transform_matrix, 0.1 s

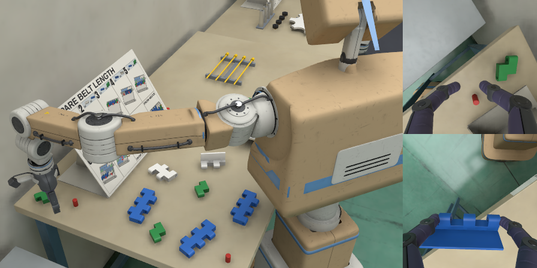R 405 -359 975, 13 0 -99, 0 100 0, 92, tips 0 -55 146, 0 54 147. L 251 713 918, 11 0 -99, 98 14 11, 30, tips 0 23 146, 0 -23 146. Base. Camera -707 653 1830, 73 -29 -61, -37 -93 0
right matrix: -0.992 0.002 0.126 0.405 0.002 1.000 -0.005 -0.359 -0.126 -0.005 -0.992 0.975; gripper: 0.092; thumb: 0.000 -0.055 0.146; index: 0.000 0.054 0.147
left matrix: -0.143 0.983 0.115 0.251 0.990 0.144 -0.001 0.713 -0.018 0.113 -0.993 0.918; gripper: 0.030; thumb: 0.000 0.023 0.146; index: 0.000 -0.023 0.146
base: 0.000 0.000 0.000

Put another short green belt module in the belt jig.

right matrix: -0.992 0.002 0.126 0.405 0.002 1.000 -0.006 -0.359 -0.126 -0.006 -0.992 0.975; gripper: 0.077; thumb: 0.000 -0.030 0.145; index: 0.000 0.016 0.142
left matrix: -0.143 0.983 0.116 0.253 0.990 0.144 -0.002 0.713 -0.019 0.115 -0.993 0.918; index: 0.000 -0.023 0.147
